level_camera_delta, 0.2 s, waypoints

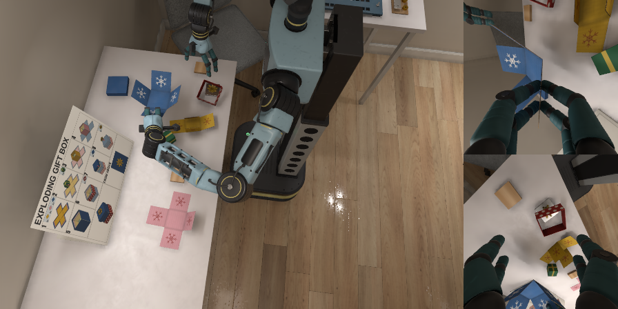R -95 1139 836, -4 98 -18, 74 -9 -67, 108, tips 19 -62 131, 19 62 131, -19 62 131, -19 -62 131. L -267 1153 615, -19 56 81, -3 82 -57, 0, tips 19 6 131, 19 -5 131, -19 -7 131, -19 4 131. Base. Camera 2118, 2 93 37, 100 -2 0

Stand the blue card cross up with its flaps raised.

R521526480507482501501t500501500i500500500m500500500r500500500 L499502483502499500500t500489495i500524485m499519490r499477486 B500500500
